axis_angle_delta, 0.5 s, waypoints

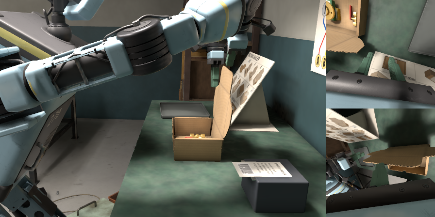R 626 10 1144, 1 57 -82, -2 -82 -57, 0. L 623 242 1033, 0 -14 -99, 3 99 -14, 41. Base. Camera 422 -941 1253, 1 97 -26, 100 0 1

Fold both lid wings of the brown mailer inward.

right position: -3.0 0.0 -1.5; rotation: 0.08 0.02 -1.00 0.3; gripper: 0.0
left position: 0.0 0.0 0.0
base: 0.0 0.0 0.1
